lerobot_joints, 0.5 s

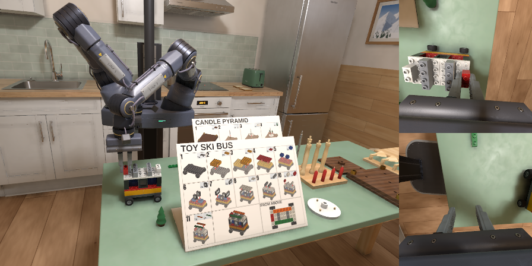R joints -3 50 26 128 -74 40 -6, 310 -61 892, 0 0 -100, 99 16 0, 41. L joints -20 76 14 60 -37 60 53, 549 -79 885, -1 0 -100, 9 -100 0, 14. Torso joints 596. Base. Camera 1311 12 1298, -92 20 -34, 18 98 6
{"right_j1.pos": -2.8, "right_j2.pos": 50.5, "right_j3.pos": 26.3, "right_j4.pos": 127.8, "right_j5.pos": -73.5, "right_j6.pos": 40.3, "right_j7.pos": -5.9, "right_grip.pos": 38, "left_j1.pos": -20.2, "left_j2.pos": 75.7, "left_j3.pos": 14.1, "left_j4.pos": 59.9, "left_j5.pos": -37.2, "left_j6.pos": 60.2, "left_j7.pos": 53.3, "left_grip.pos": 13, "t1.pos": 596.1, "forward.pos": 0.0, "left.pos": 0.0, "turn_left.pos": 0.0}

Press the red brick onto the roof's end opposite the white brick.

{"right_j1.pos": -2.7, "right_j2.pos": 50.5, "right_j3.pos": 26.2, "right_j4.pos": 127.8, "right_j5.pos": -73.6, "right_j6.pos": 40.2, "right_j7.pos": -5.9, "right_grip.pos": 38, "left_j1.pos": -20.1, "left_j2.pos": 75.8, "left_j3.pos": 14.1, "left_j4.pos": 59.4, "left_j5.pos": -37.1, "left_j6.pos": 60.5, "left_j7.pos": 53.0, "left_grip.pos": 0, "t1.pos": 596.0, "forward.pos": 0.0, "left.pos": 0.0, "turn_left.pos": 0.0}
